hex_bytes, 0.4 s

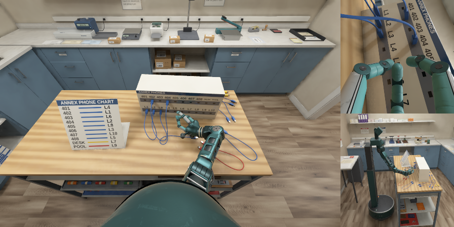R 56 624 509, -64 -7 77, 55 -74 39, 20, tips 0 -16 152, 24 14 152, 10 -5 134. Base. Head 0 50. Camera 720, 0 77 64, 100 0 0

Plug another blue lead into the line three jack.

7E87358DC800800800DC6800800800800800800800800800800800800800800
